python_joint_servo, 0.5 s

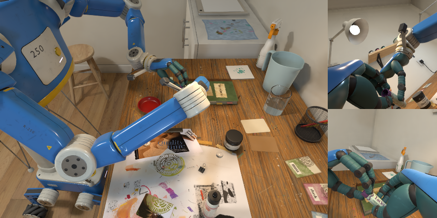R joints 42 18 -15 82 75 -77 -9, 593 14 112, -31 49 -82, 64 74 20, 14, tips 16 32 124, 22 61 125, 5 62 124. L joints 49 59 -78 124 -47 -51 116, 562 36 131, 70 -46 -54, -51 21 -84, 11, tips 15 -34 123, 24 -60 125, 6 -59 124. Torso joints 505. Base. Camera 582 -557 598, -10 70 -70, 99 12 -2
right.servo_j([0.730, 0.318, -0.269, 1.434, 1.316, -1.344, -0.149])
right.gripper.move(0.014)
right.move_thumb(0.016, 0.032, 0.124)
right.move_index(0.022, 0.061, 0.125)
right.move_middle(0.005, 0.062, 0.124)
left.servo_j([0.859, 1.029, -1.360, 2.162, -0.824, -0.890, 2.032])
left.gripper.move(0.011)
left.move_thumb(0.015, -0.034, 0.123)
left.move_index(0.024, -0.060, 0.125)
left.move_middle(0.006, -0.059, 0.124)
torso.move(0.505)
base.move(0.000, 0.000, 0.000)

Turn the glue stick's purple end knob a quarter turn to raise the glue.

right.gripper.move(0.000)
right.move_thumb(0.017, 0.047, 0.119)
right.move_index(0.021, 0.050, 0.121)
right.move_middle(0.005, 0.059, 0.123)
left.servo_j([0.953, 1.123, -1.420, 2.112, -1.039, -0.615, 2.009])
left.gripper.move(0.000)
left.move_thumb(0.016, -0.044, 0.120)
left.move_index(0.023, -0.054, 0.123)
left.move_middle(0.006, -0.055, 0.122)
